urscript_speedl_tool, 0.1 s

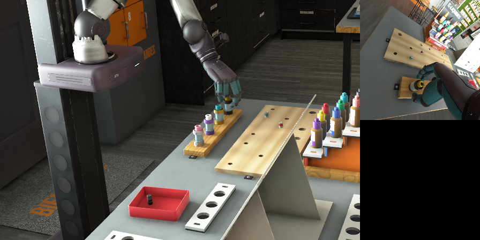R 94 672 1762, -2 100 1, 67 2 -75, 42, tips 15 18 124, 24 75 125, 6 75 125, -10 40 66, -21 39 60. Base. Camera 733, -3 38 92, 100 8 0

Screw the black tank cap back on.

speedl(in_tool([0.005, 0.005, 0.004, -0.01, -0.03, -1.79]), a=5)
rq_move(144)
set_thumb([0.000, 0.000, 0.000])
set_index([0.000, 0.000, 0.000])
set_middle([0.000, 0.000, 0.000])
set_ring([0.000, 0.000, 0.000])
set_little([0.000, 0.000, 0.000])
set_base([0.000, 0.000, 0.00])
